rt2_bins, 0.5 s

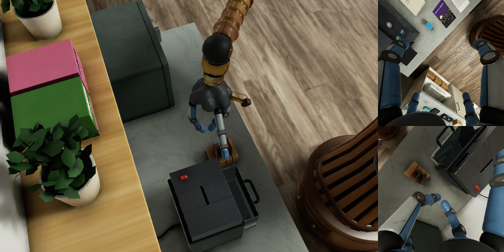R 796 -144 268, 22 26 -94, 98 -4 22, 7, tips 0 -14 179, 146 0 157, 0 13 179, -146 0 158. L 576 670 435, 0 0 -100, 0 -100 0, 195, tips 0 110 179, 110 0 179, 0 -110 179, -110 0 179. Camera 994 434 1317, -12 -49 -86, -94 33 -6

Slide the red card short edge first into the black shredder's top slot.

0 72 75 95 144 151 135 246 128 128 128 128 128 128 128 128 128 128 128 128 128 127 128 128 128 128 0 128 128 128 128 128 128 128 128 128 128 128 128
